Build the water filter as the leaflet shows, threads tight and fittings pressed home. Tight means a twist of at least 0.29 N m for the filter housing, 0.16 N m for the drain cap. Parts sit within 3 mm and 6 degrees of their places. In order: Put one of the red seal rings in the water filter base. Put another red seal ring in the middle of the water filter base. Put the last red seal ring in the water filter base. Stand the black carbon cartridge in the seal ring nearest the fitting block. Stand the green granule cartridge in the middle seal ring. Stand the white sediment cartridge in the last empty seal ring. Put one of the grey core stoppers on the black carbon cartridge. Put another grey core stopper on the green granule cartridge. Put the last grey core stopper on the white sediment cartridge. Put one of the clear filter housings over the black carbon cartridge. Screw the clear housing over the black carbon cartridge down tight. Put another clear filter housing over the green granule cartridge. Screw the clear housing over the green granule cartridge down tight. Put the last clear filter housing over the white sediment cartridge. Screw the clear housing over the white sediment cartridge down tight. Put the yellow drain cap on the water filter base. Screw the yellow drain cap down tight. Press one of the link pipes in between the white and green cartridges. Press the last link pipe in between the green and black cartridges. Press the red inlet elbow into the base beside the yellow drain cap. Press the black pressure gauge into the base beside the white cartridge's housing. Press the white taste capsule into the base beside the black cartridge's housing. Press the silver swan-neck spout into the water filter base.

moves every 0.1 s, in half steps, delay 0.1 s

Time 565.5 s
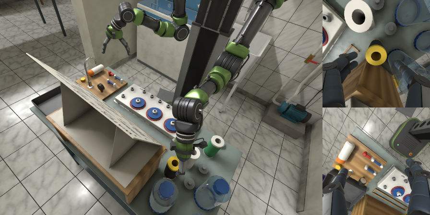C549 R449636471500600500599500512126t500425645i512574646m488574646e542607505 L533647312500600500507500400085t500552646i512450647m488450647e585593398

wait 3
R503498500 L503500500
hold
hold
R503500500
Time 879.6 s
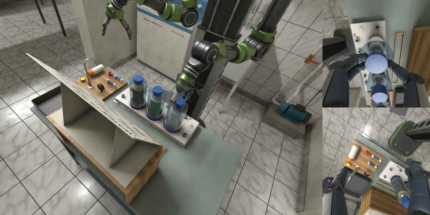C549 R452610473500600500600500501126t500425645i512574646m488574646e548582496 L537628372500600500428500430040t500531645i512473647m488473646e623583428

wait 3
L500498503t500492499i500507499m500506499
Lt500501500i500501500m500501500
Lt500502500i500499500m500499500
Lt500502500i500497500m500497500
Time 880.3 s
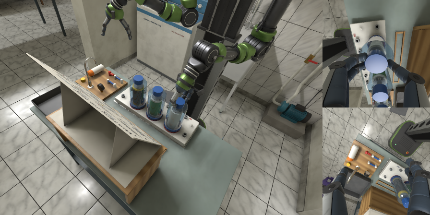C549 R452610473500600500600500501126t500425645i512574646m488574646e548582496 L537628372500600501427500431043t500532645i512472647m488473647e623583428

Lt500503500i500496500m500496500
Lt500507500i500491500m500490500
hold
Lt500504500
hold
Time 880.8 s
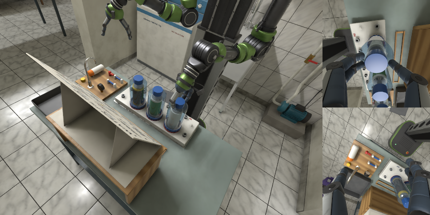C549 R452610473500600500600500501126t500425645i512574646m488574646e548582496 L537628372499600501427500431057t500538645i512464647m488464647e623583428

hold
L503500500500490500500
L501500501500476500500
L501498501500452500500
